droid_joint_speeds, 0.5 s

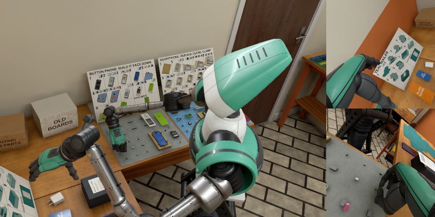R joints 36 29 -36 53 -104 97 65, 416 -256 841, -9 -2 -100, -51 86 2, 0, tips 18 36 106, 19 54 108, 7 44 67, -10 42 60, -22 41 54. L joints 63 41 -23 99 48 -106 25, 530 277 1293, 0 0 -100, -100 0 0, 96, tips 15 12 123, 21 -106 124, 4 -106 125, -13 -107 122, -28 -104 102. Torso joints 407. Base. Camera 237 854 2098, 0 -76 -64, -99 -8 11

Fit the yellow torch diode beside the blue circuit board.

[-0.36, 0.34, 0.20, 0.56, 0.13, 0.09, 0.11, 1.00, 0.000, 0.000, 0.000, 0.000, 0.000, 0.000, 0.000, 0.000, 0.000, 0.000, 0.000, 0.000, 0.000, 0.000, 0.000, 0.01, 0.00, 0.00, 0.00, 0.00, 0.00, 0.00, 0.00, 0.000, 0.000, 0.000, 0.000, 0.000, 0.000, 0.000, 0.000, 0.000, 0.000, 0.000, 0.000, 0.000, 0.000, 0.000, -0.002, 0.000, 0.000, 0.000]
